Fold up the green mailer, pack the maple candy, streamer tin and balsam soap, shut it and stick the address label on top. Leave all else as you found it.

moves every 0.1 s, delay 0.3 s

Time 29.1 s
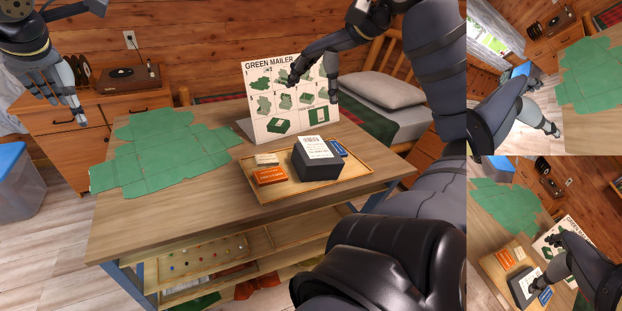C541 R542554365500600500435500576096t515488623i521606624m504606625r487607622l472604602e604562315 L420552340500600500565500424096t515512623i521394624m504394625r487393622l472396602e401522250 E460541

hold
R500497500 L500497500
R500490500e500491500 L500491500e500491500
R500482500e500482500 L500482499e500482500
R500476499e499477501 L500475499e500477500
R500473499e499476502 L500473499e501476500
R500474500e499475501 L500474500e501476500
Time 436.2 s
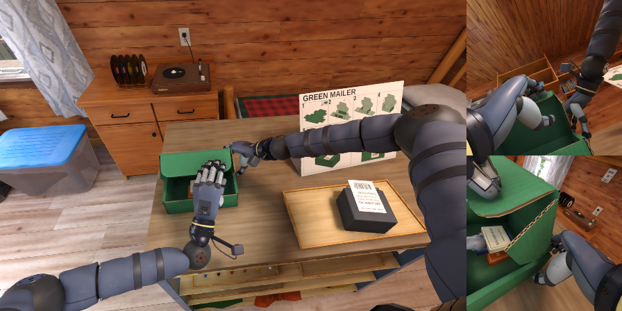C546 R495644373464593500433474570058t515509624i522580626m503585625r487585622l472587609e584561320 L490621344525515596503599484052t515487624i520422625m504418624r487417621l472418609e407615264 E488546

L503509496489497499500m499508502r500501501
Ri501500500 L503511497489497499500r500503501
Ri500501500 L503512497489497499500m500511501r499508502
L504513497489497500500m500510500
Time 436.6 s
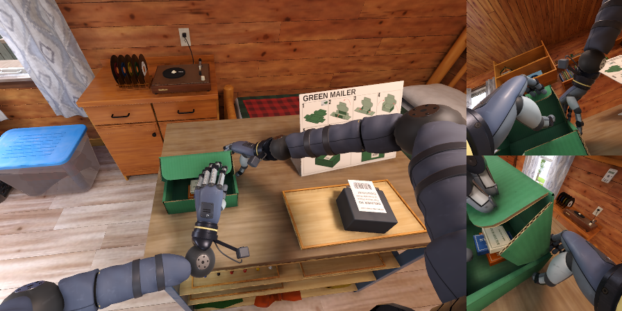C546 R495644372464593500433474570059t515509624i521581626m503585625r487585622l472587609e584561320 L491624342522529593506595470056t515486624i521420625m504411624r489411619l473418609e408617262 E488546

L504514497489496500500m500509500r499505501
L502510499492497500500m500501500r499505501
Ri501500500 L500505500m500497500r499505501
hold
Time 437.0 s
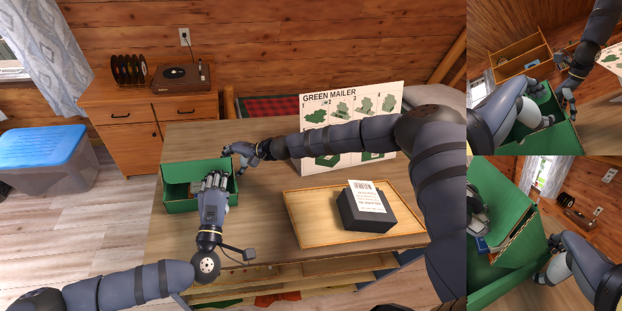C546 R495644372464593500433474570060t515509624i521584626m503585625r487585622l472587609e584561320 L492629340518542589508589456050t515486624i521420625m504423625r489416621l473418609e409619260 E488546

Lr499503500
hold
R501492498
R502483495 L499501500499501500500
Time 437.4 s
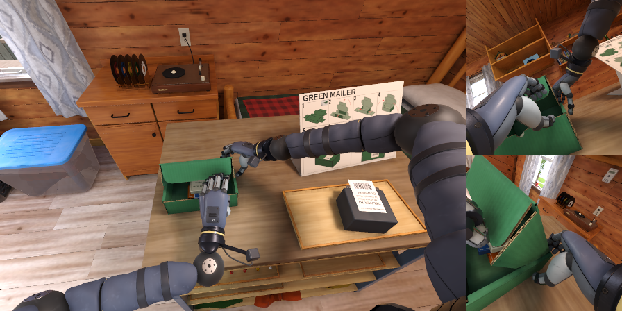C546 R495644372464593500433474570060t515509624i521584625m503585625r487585622l472587609e584561320 L492631339516546587509587452051t515486624i521420625m504421625r488421622l473418609e411620259 E488546

R502478491 L498501499499502500500
R502479485i500497499
R503481483 L499500500499502499500r499500500
R503482483 L499500500499502499500r499499500
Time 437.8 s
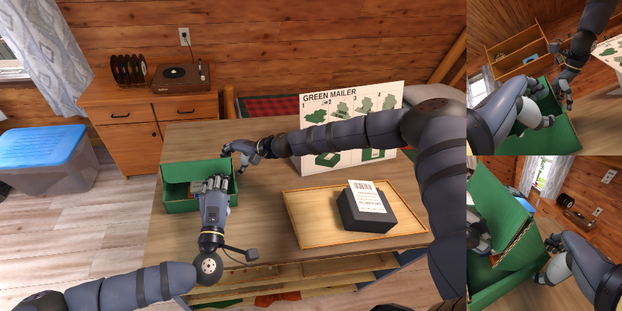C546 R496640371464593500433474570061t515509624i522586625m503585625r487585622l472587609e585558319 L492632339517547587508587451051t515486624i521420625m504421625r487422621l473418609e410620259 E488546

R502483483 L498501500499502500500r500498500
R502484483i500498501 L498501499499502500500
R501490485499500499500 L499504498
R500498488499501497500i500496501 L500508496500500500500r499498501
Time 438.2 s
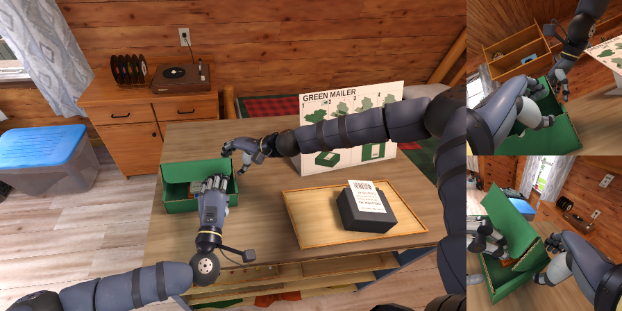C546 R497632364464593500433474570060t515509624i521585625m503585625r487585622l472587609e589550317 L492632338519547586508587451051t515486624i521420625m504421625r487422621l473418609e409619259 E488546

R499503490498502496500 L501510495500499501500
R499504491497504494500i500494500e486484505 L501510496500498501500
R499504491497505493500i500493500e481479506 L501510497r500497500
R498505491497505493500e480481506 L501511497500499500500r500496500
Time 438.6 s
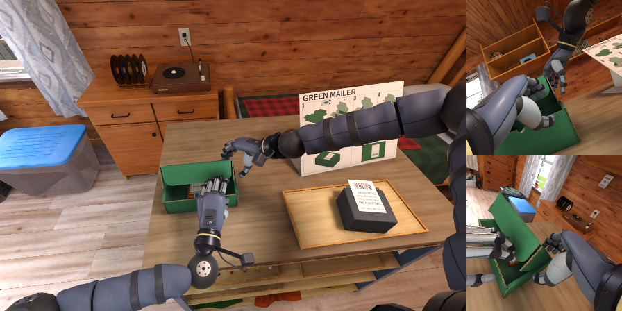C546 R497628358466594500434476571062t515509624i521587625m503585625r487585622l472587609e591545316 L492634337520548585507586450051t515486624i521420625m504421625r487422621l473418609e408620258 E488546

R498505491497505492500i501492500e482486505 L501511497500499501500
R499506492496505492500e483490505 L501510498500498501500r500495501
R500505494497503494500i501492500 L501507499
R500504496m501499501
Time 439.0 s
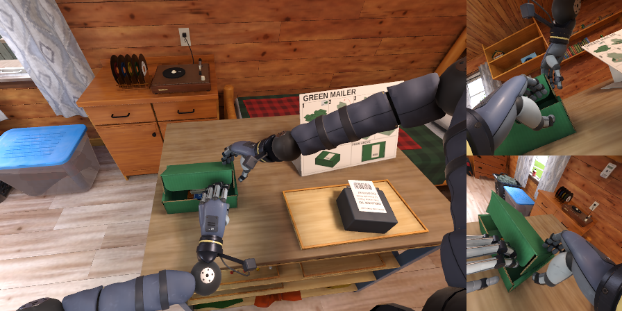C546 R497630355475597499438485577061t515509624i520586625m503585625r487585622l472587609e586538318 L492639335517548586507586450051t515486624i521420625m504421625r487422621l473418609e410621256 E488546

Rm501498501
Lr500495500
Ri500492500
R500504495498502499500i500492500 L500500500500502500500
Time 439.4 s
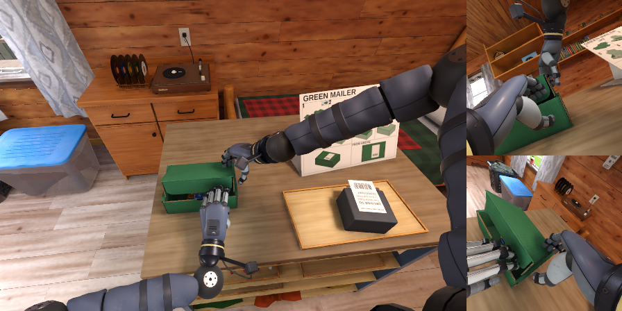C546 R498630353481598498440490579061t515509624i521586625m504586625r487585622l472587609e582535319 L492641335516548586508586450051t515486624i521420625m504421625r487421622l473418609e412623255 E488546

R499505490497505497500m500497500e496501502 L498500497500503500500
R499506487497506495500i500492499e493501503 L498500496500503501500r500495501
R499508487496506493500m500497499e489500504 L499501495
R499509490496504493500e490500504 L500502497500502500500
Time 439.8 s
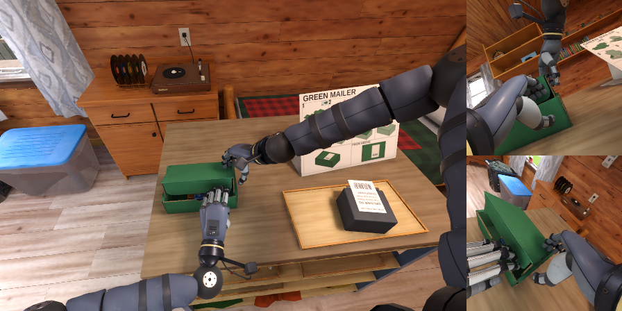C546 R498630353481598497442491581061t515509624i521585626m504586626r487585622l472587609e582535319 L492641334517548586507586450050t515486624i521420625m504421625r488420621l473418609e411623255 E488546

R500509494i500493500 Lm500498500
R500507496497500498500
R501507496m500497500 Lm500496501
Rm500496500
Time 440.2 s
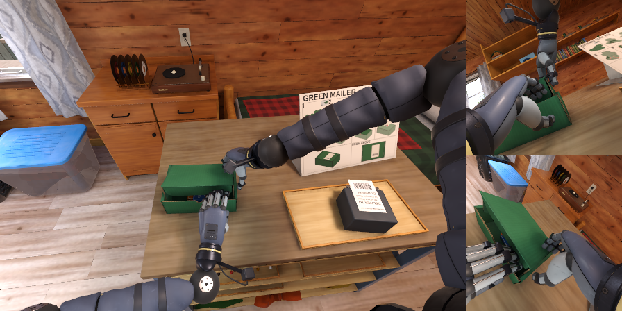C546 R497631349488599496448497586060t515509624i521584625m504585625r487585622l472587609e579535320 L492642332519548585505586450050t515486624i521420625m504423625r488420622l473418609e409622254 E488546

Lm500495501r500496500
R501508496498500500500i500492501 L500497499
R501508496499501501500 L500497494m500495501e497498500
R501508495499502501500m501495500e508515500 L500497490e497499499
R501507496499502501500e509517500 L500497489
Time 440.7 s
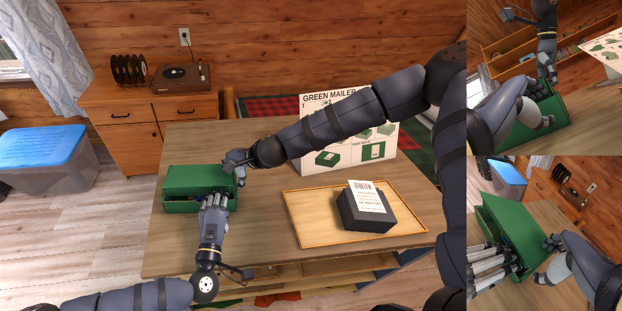C546 R497631349488599496449497586061t515509624i521584625m504585625r487585622l472587609e579535320 L492642332519548585505586450050t515486624i521420625m504422625r488420622l473418609e409622254 E488546

R501508496499502500500e503513501 L499494489m500497500
R500508496497503497500m500496500e495507503 L495489491500500500500r500498500
R499508496496504495500i500498499e491504504 L492487491m500501499r500502500
R498508497496504494500i500500499m499500500e489503505 L491486492m500503499r500503500
